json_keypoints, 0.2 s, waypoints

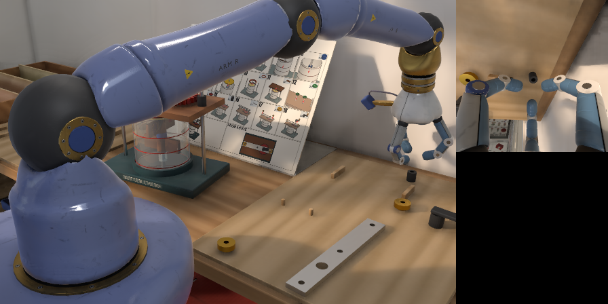R 719 -170 61, 11 -3 -99, 96 -25 12, 34, tips 0 -25 133, 22 12 133, -21 12 132. Base. Camera -228 -477 475, 71 59 -39, 64 -77 -1
{"arm": {"points": [705.6, -166.7, 180.4, 693.4, -163.2, 58.0, 745.1, -176.7, 64.3], "thumb": [0.0, -24.8, 133.0], "index": [21.8, 12.3, 132.7], "middle": [-21.5, 12.5, 132.3]}, "base": [0.0, 0.0, 0.000]}

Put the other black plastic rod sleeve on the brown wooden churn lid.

{"arm": {"points": [708.6, -167.5, 166.0, 697.2, -164.3, 43.6, 748.7, -177.8, 50.2], "index": [21.9, 12.3, 132.6], "middle": [-21.5, 12.6, 132.2]}}
